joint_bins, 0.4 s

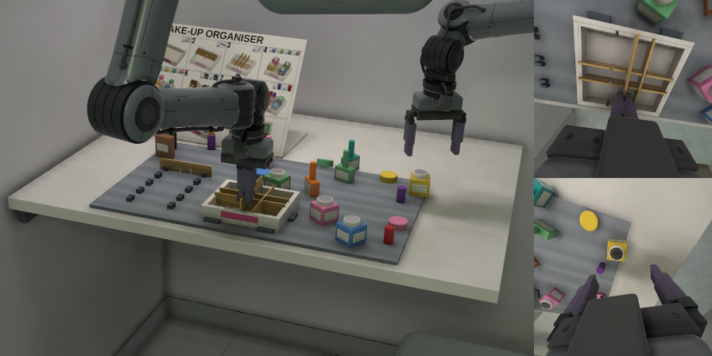R joints 9 59 -44 120 -76 -43 129, 258 -296 126, 0 0 -100, 0 -100 0, 94. L joints -25 20 -40 115 17 -83 0, 192 115 61, 0 0 -100, -46 -89 0, 2. Torso joints 585. Base. Camera -1319 312 767, 90 -14 -40, -14 -99 3

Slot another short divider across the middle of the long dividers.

128 128 128 128 128 128 128 255 128 127 129 126 128 130 127 1 128 128 128 128
